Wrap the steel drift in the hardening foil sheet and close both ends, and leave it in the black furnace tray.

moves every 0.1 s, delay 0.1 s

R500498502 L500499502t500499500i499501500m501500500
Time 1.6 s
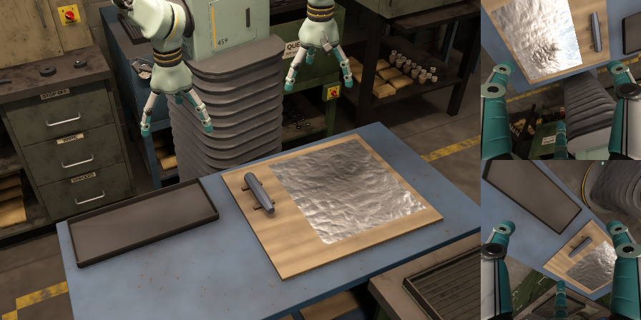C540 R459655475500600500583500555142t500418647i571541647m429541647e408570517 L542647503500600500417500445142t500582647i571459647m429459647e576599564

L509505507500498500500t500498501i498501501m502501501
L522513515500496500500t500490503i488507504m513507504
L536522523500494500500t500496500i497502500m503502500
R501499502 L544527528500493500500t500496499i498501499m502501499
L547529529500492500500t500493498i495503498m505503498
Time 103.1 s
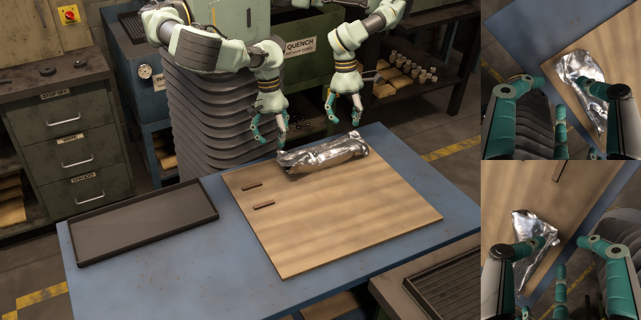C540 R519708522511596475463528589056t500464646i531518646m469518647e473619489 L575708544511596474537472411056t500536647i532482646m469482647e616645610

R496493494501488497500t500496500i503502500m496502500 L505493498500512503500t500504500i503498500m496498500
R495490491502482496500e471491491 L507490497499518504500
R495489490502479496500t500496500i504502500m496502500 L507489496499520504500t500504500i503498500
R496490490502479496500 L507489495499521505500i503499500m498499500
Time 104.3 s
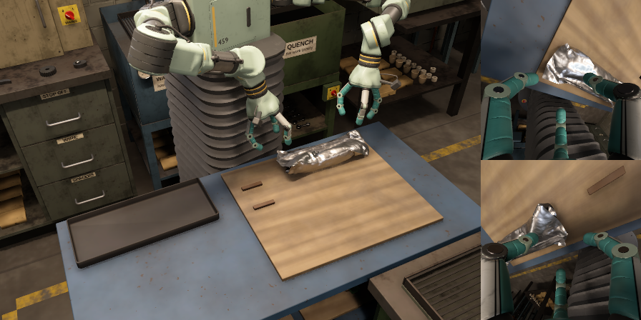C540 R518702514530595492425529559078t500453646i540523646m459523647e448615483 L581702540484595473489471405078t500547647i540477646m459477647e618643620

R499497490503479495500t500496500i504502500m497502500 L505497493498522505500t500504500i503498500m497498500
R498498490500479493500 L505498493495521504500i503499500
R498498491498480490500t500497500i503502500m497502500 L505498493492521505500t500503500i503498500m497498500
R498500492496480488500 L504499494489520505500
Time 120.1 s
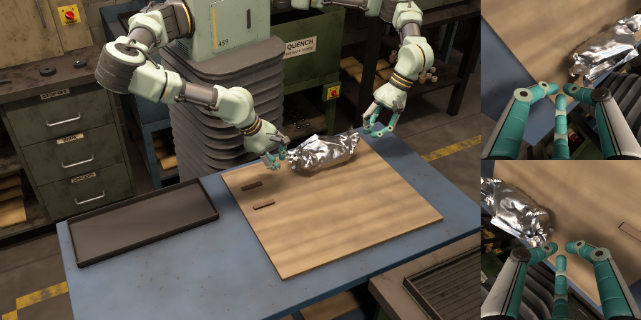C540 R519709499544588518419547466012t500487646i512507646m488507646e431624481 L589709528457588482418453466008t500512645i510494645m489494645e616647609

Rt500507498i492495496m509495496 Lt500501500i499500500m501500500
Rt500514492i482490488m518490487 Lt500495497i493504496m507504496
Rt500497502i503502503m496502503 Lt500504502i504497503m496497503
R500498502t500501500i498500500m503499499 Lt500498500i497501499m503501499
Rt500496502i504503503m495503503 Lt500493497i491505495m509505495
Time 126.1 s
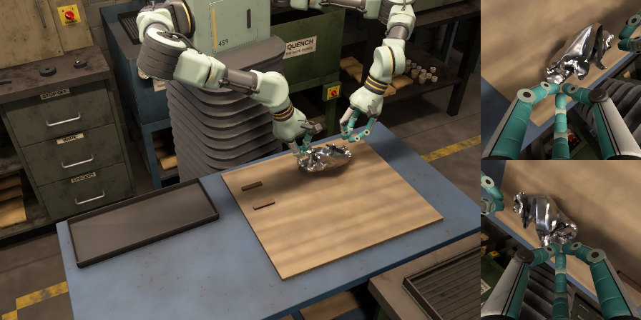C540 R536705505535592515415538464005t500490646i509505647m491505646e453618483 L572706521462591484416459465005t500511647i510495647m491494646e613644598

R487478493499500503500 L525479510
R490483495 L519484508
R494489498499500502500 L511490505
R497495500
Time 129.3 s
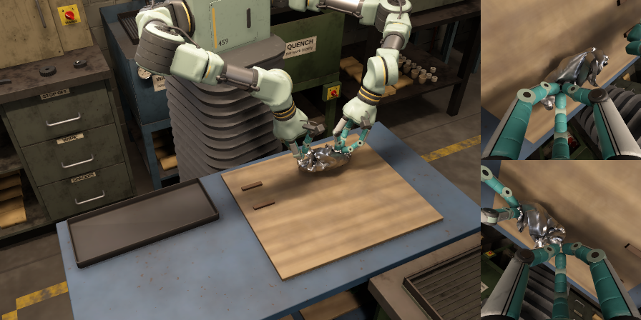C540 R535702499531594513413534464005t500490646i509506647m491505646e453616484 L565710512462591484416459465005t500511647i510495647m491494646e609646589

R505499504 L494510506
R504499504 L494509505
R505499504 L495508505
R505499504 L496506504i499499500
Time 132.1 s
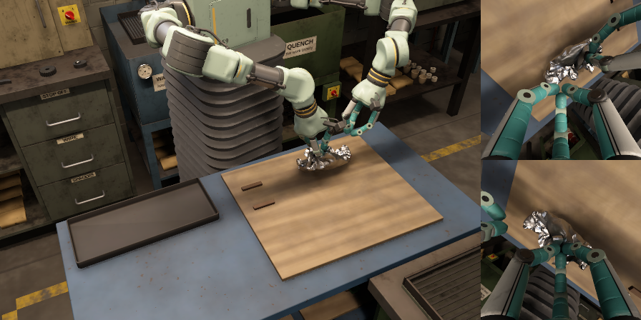C540 R549707508531594513413534464005t500490646i509506647m491505646e469619487 L572699519462591484416459465005t500510647i509494647m491495647e612640596

R502509506 L512492508
R502509506 L513493508
R501508505 L514493509
R500508504 L516494509
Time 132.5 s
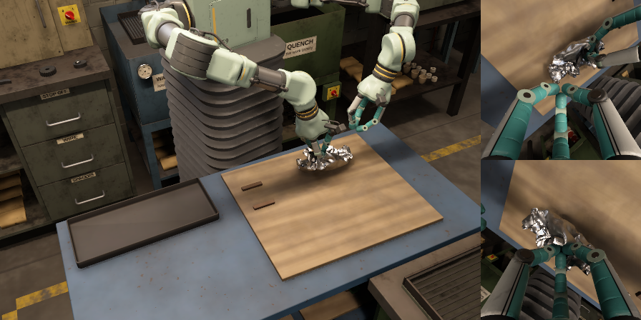C540 R550710509531594513413534464005t500490646i509506647m491505646e471621488 L576697521462591484416459465005t500510647i509494647m491495647e613639599

R500508504 L516494509
R499509504 L516495509
R499508504 L516495509
R498506503 L511496507
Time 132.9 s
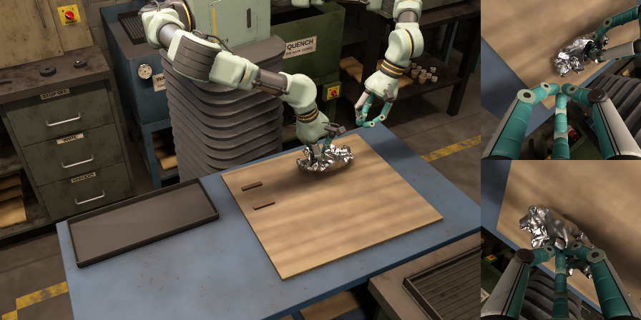C540 R551713510531594513413534464004t500490646i509505646m491505646e472623488 L582696524462591484416459465005t500510647i509494647m491495647e615638602

Rt500499500 L506497505
hold
hold
hold
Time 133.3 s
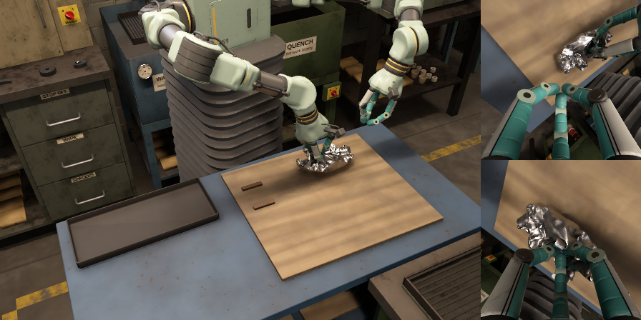C540 R551714511531594513413534464005t500489646i509505646m491505646e472624488 L584695525462591484416459465005t500510647i509494647m491495647e615638604

Ri500499500
R499499501
R498497500 L502497502501500499500t500504500i503499500m497498500
R496494499i500501500 L507494504
R494490498 L513491506501500498500t500506500i506497500m495497500
R493488498 L516489508501500498500
R493487498 L517489509501500497500t500506500i506497500m495497500
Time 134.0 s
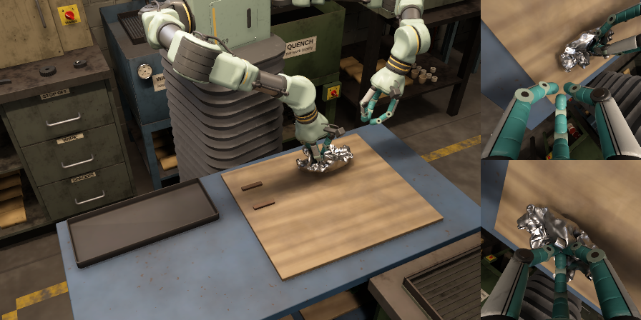C540 R550713510531594513413534464005t500489646i509505646m491505646e472623488 L586695526463592485415460465012t500514647i512493647m488493647e615637605

R494487498 L517489509
R495487498 L516489509501500497500t500506500i506497500m494497500
R496487499 L516489509
R496487499 L516490508501500497500t500506500i506497500m494497500
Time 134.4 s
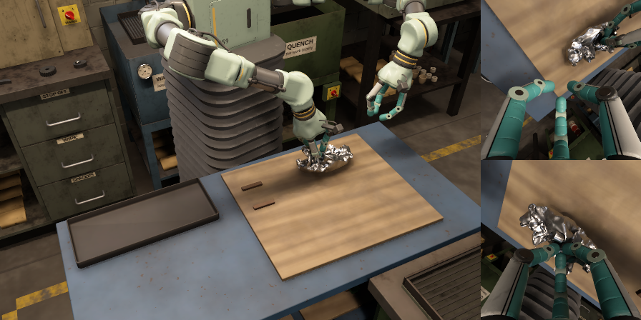C540 R549709510531594513413534464005t500489646i509506646m491505646e469620487 L592691529466593486414463464027t500522647i519489647m482489647e616634608

R496487500 L516490508
R496487501 L515490507501500497500t500506500i505497500m494497500
R496487501 L514490507
R497487502500504500500t500498500i502501500m498502500 L513491506501500497500t500506500i505496500m494496500
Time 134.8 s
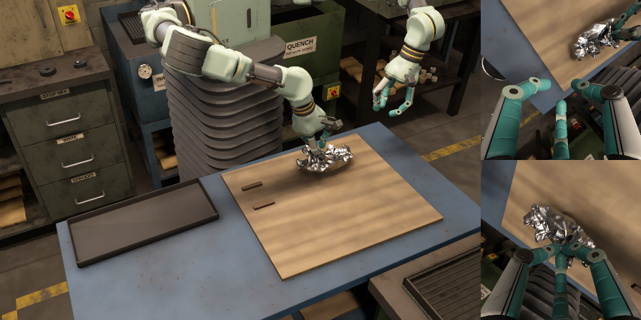C540 R548706509531594513413534464005t500489646i509506646m491505646e468619487 L597689531467594486414465464038t500527647i524487647m477487647e616632610

R498488502501511502500e504488504 L513491506i504497500
R499487503502517504500t500496500i504502500m496502500 L511493506501500497500t500506500i506497500m495496500
R500487503502522505500 L510493506
R501486504502524505500t500496500i504502500m496502500 L509494505501500497500t500506500i506497500m495497500
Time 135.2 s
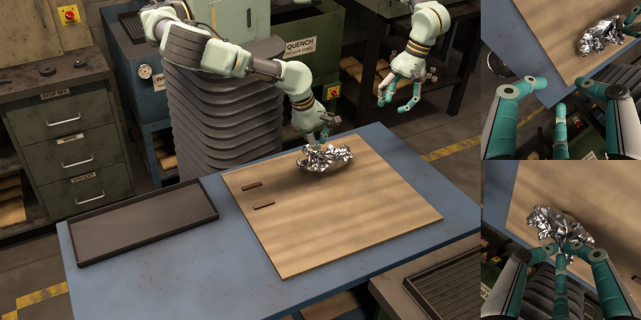C540 R548702510531594512410533471010t500487646i511507646m489506646e468615488 L602687532470594487413467464052t500534647i529483647m471483647e617630611

R501487505502524505500t500497500 L509494505
R502487505502524505500t500496500i504502500m496503500 L508494504501500497500t500506500i506497500m494497500
R502489505502524506500t500497500 L507494504
R503491504502524506500t500492500i507504500m493504500 L505495503502500497500t500506500i506497500m494497500
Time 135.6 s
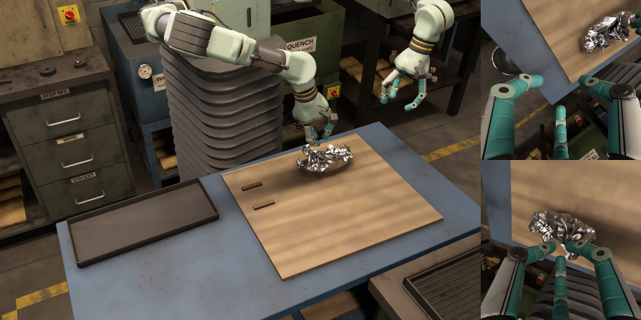C540 R548699511528596506404528495019t500482646i515509646m485509646e471610491 L605685534472595488412470464064t500540647i535480647m465480647e617628612

R503493504502525506500t500493500m493504500 L503495503i504497500
R502495504503525506500t500493500i506504500m493504500 L502496502501500497500t500507500i505496500m494497500
R501496504503525505500t500492500i508505500m492504500 L500496501501500498500t500505500
R501496504502525505500t500493500m494504500 L499497501501500498500
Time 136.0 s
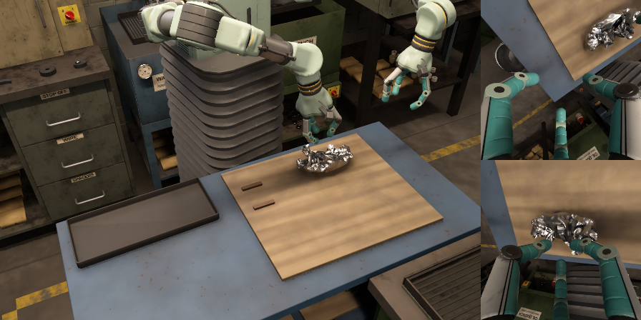C540 R549697512523597502405522520035t500474646i522513646m478513646e475607494 L607684535474596489411472463078t500547647i541477647m459477647e616627612

R501496504502524505500t500489500i510505500m491505500
R501496503502524506500t500494500i506503500m494503500 Li501500500
R501497503502524506500t500489500i510506500m490506500
R502497504502525506500t500494500i506503500m494503500
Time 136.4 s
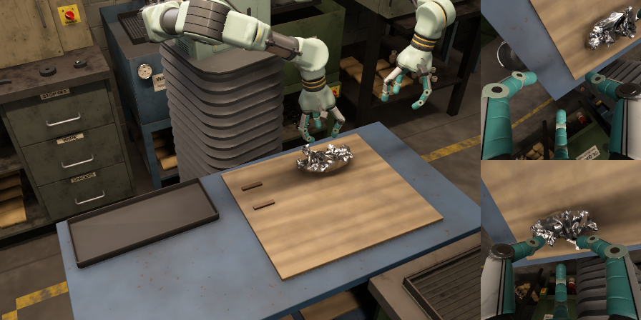C540 R550696513517598499412516545057t500463647i531518646m469518646e479605497 L607684535476597490411474463083t500550647i543475647m457475647e616626611

R502498504502525506500t500488500i511506500m489506500
R502497504502525505500t500495500i505503500m495503500e515499511
R502498503503525505500t500489500i510506500m489506500
R502498503502525505500t500495500i505503500m495503500
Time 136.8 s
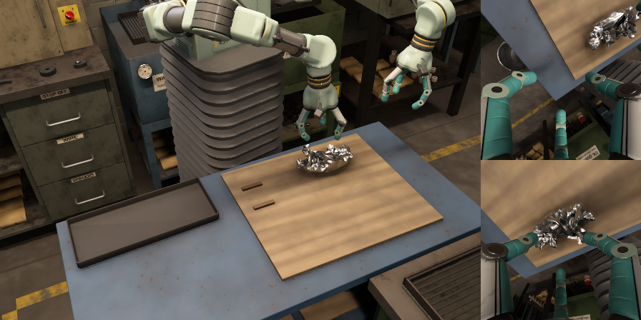C540 R551696513511599498426509566079t500452647i541523647m459523646e483605499 L607684535476597490411474463084t500550647i543475647m457475647e616626611

R502498502502525506500t500488500i511506500m489506500
R502498502502524506500t500495500i505503500m495503500
R502499502502524506500t500489500i510506500m490506500
R501499503502520505500t500488500i510506500m490506500
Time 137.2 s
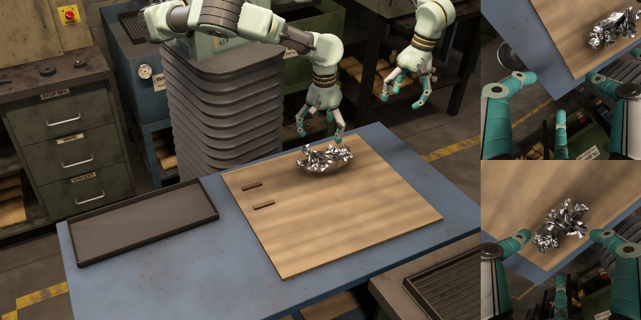C540 R552695514504600498445504584100t500441647i550529647m450529647e487604502 L607684535476597490411474463084t500550647i543475647m457475647e616627611

R500499502501514503500
hold
Rt500499500
hold
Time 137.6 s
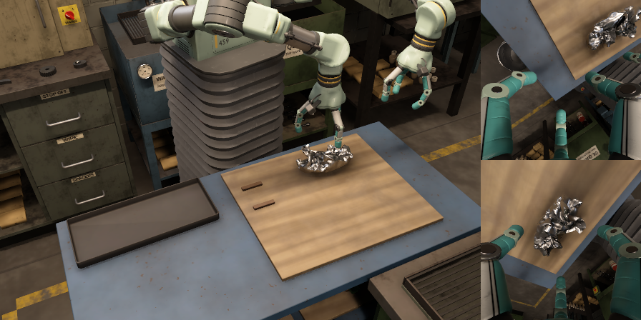C540 R552695515500600500461500592123t500430647i560534647m440534647e490605504 L607684535476597490411474463084t500550647i543475647m457475647e616627611

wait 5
L498498500
hold
hold
R502505500
R506511500
R510517500
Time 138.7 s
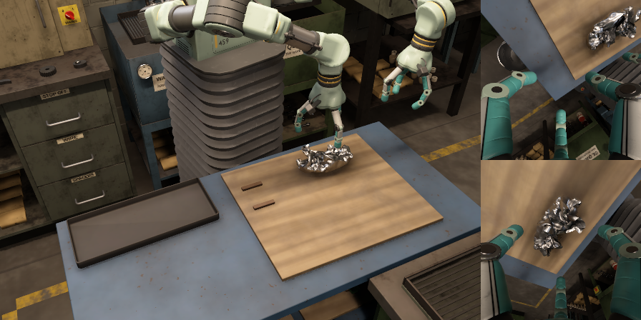C540 R552696515500600500461500592123t500430647i560535647m440535647e490605504 L607684535476597490411474463084t500550647i543475647m457475647e616627611

R511518500
R510518500
R509517501
R506517501
